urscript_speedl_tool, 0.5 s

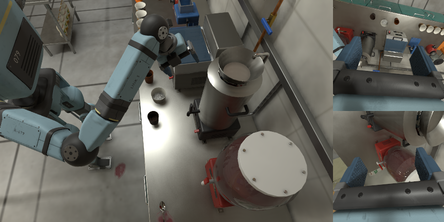R 44 497 448, 47 88 9, 86 -48 17, 94. L -390 109 625, 0 100 0, -14 0 99, 94. Camera 1078, -2 88 47, 100 2 0

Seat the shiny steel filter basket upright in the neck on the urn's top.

halt
